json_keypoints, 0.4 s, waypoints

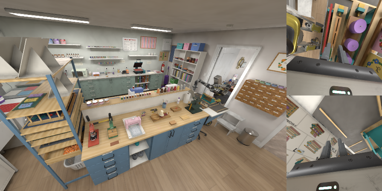R 557 -127 175, 13 23 -96, -94 34 -4, 24. L 253 112 176, -5 21 -98, 98 18 -1, 24. Base. Camera 2383 1672 1199, -23 -84 -49, -97 24 5
{"right": {"points": [541.8, -154.8, 290.7, 577.5, -134.3, 175.9, 536.6, -119.7, 174.0]}, "left": {"points": [259.1, 86.6, 293.0, 274.6, 116.0, 175.6, 231.4, 108.3, 176.2]}, "base": [0.0, 0.0, 0.000]}

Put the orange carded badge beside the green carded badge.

{"right": {"points": [541.8, -154.9, 290.5, 577.5, -134.5, 175.7, 536.5, -119.9, 173.8]}, "left": {"points": [245.8, 220.5, 317.8, 263.8, 243.6, 199.4, 220.6, 235.9, 199.4]}, "base": [0.0, -0.1, -0.001]}
